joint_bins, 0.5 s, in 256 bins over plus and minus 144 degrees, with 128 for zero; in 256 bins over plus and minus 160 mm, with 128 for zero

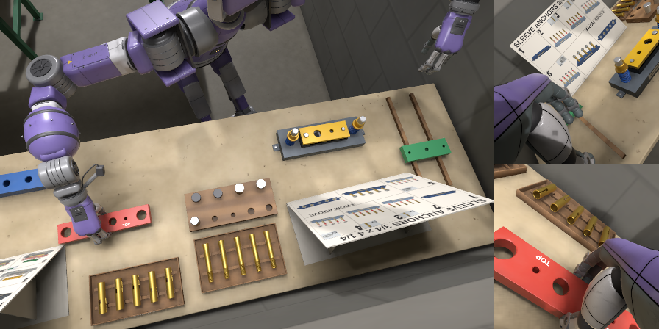R joints 139 116 -101 103 -102 59 -170, 357 -596 27, 0 0 -100, 94 -35 0, 43, tips 15 19 124, 23 77 125, 7 78 126, -10 43 56. L joints 136 75 -74 73 111 -91 -40, 505 439 209, 0 0 -100, -71 71 0, 50, tips 15 -14 124, 24 -79 125, 6 -79 125, -10 -40 66. Torso joints 331. Base. Camera 657 -340 920, -23 21 -95, 56 82 4

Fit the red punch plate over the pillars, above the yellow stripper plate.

129 128 129 128 128 131 128 75 128 128 128 128 128 128 128 128 128 128 128 128 128 128 128 128 128 128 128 133 128 128 128 128 128 128 128 128 128 128 128 128 128 128 128 128
